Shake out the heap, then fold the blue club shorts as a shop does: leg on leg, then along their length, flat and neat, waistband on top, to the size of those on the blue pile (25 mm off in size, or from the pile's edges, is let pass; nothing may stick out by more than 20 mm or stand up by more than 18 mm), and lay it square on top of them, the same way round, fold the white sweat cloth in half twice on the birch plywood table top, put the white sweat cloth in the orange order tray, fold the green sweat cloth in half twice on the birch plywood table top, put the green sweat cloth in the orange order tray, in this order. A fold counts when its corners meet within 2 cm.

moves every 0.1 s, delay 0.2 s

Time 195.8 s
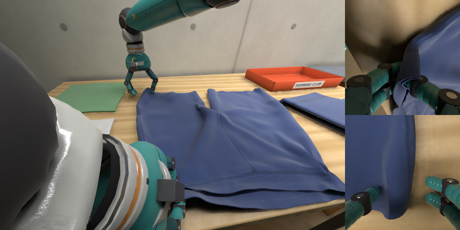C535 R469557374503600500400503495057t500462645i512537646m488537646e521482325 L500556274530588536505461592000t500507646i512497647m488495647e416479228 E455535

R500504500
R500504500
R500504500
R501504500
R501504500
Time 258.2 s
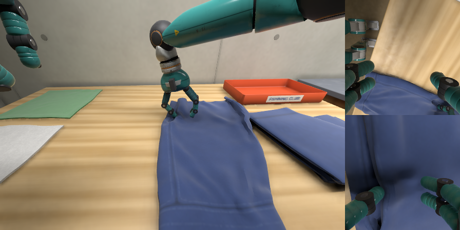C532 R509556347522597497596478485045t500468645i512530646m488531646e556482308 L460503284500600500461500592069t500544646i512457647m488458646e401428241 E480532

R501502500501500508500
R501501500501500506500
R501501499501500504500
hold
hold
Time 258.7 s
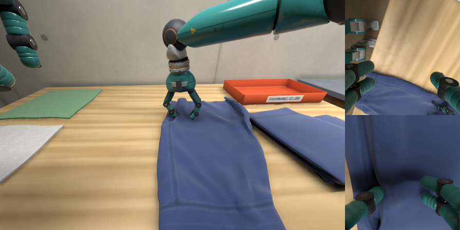C532 R510557347510599499598490485045t500468645i512530646m488531646e565483308 L460503284500600500461500592069t500544646i512457647m488458646e401428241 E480532

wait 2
R500501500
R500502500
R501503500
R501503500
R500502500
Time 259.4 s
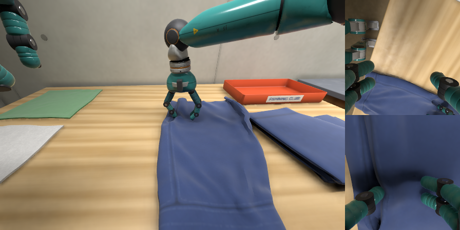C532 R510557347510599499598490485045t500468645i512530646m488531646e565483308 L460503284500600500461500592069t500544646i512457647m488458646e401428241 E480532

R500502500
R500502500
R500502500
R500502500
R500502500
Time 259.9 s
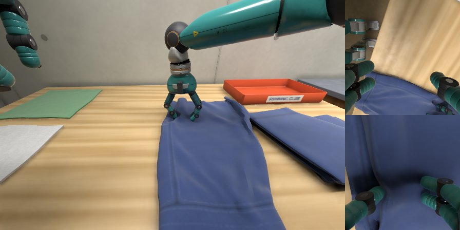C532 R510558347510599499598490485045t500468645i512530646m488531646e565484308 L460503284500600500461500592069t500544646i512457647m488458646e401428241 E480532

hold
R500500500
hold
Rt500500501
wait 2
Rt500499500
Rt500507500i500494500m500494500
R498501500t500513500i500489500m500488500
R497501500i500489500
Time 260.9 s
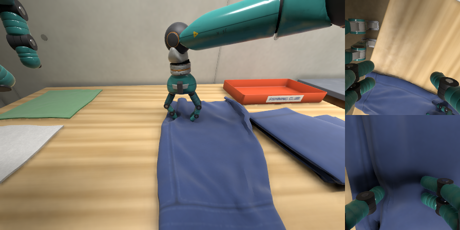C532 R510559347510600499598490485043t500470646i512529646m488530646e565484308 L460503284500600500461500592069t500544646i512457647m488458646e401428241 E480532

R497501500t500504499i500497500m500497500
R497500501t500516493i500488496m500488496
R497500501t500526488i500480493m500480493
R497500501t500525488i500480492m500480492
R497500500t500514494i500487496m500487496
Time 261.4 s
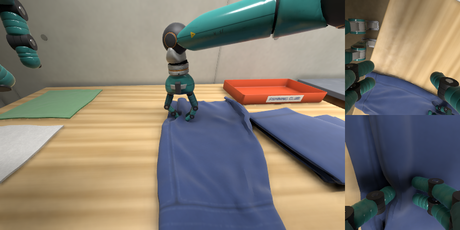C532 R508559347510599499598490485004t500492641i512513644m488513644e563484308 L460503284500600500461500592069t500544646i512457647m488458646e401428241 E480532

R497501500t500507498i500492498m500492498
R496501501t500502501i500496500m500496500
Rt500500501i500498500m500497500
R498501500t500498501i500499500m500499500
Rt500498501i500500501m500499500
